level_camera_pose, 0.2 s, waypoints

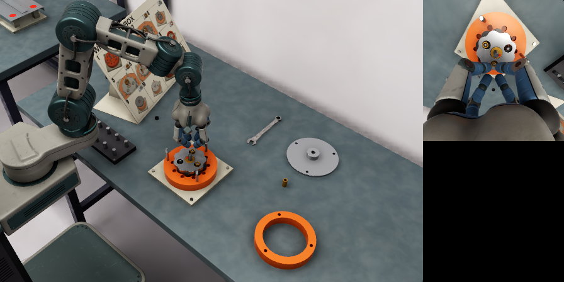R -54 990 958, 0 100 0, -67 0 74, 18, tips 0 -18 157, 18 0 157, 0 18 157, -18 0 157. Base. Camera 1966, 0 72 69, 100 0 0
R487748489500600500433500574018t500500500i500500500m500500500r500500500 B500500500

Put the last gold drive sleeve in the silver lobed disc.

R486744490500600500433500574057t500479500i523500500m500524500r477500500
